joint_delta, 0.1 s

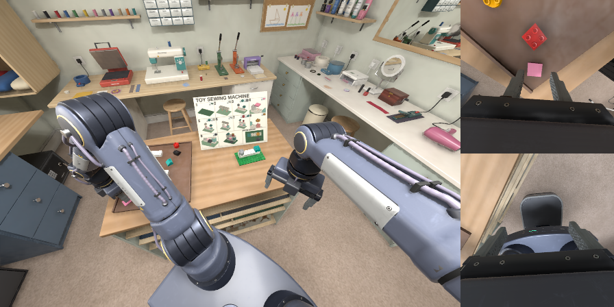R joints -78 24 -36 99 -1 75 43, 307 29 263, 0 0 -100, 0 -100 0, 110. L joints 70 15 -32 103 16 46 -113, 20 603 66, 0 0 -100, -7 -100 0, 45. Torso joints 530. Base. Camera 35 47 691, 54 37 -75, 57 -82 0

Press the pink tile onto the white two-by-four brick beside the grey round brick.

L517515504493515495480500 B500500500
